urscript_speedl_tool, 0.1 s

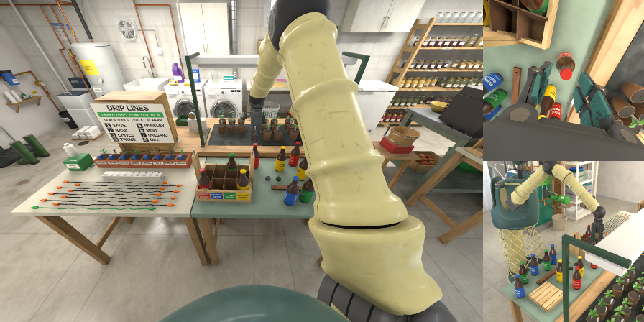R 79 475 827, 0 100 -1, 3 1 100, 50. Base. Camera 1514, 0 62 78, 100 0 0

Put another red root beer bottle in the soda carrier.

speedl(in_tool([-0.012, 0.011, 0.079, 0.00, 0.00, 0.00]), a=5)
rq_move(142)
set_base([0.000, 0.000, 0.00])
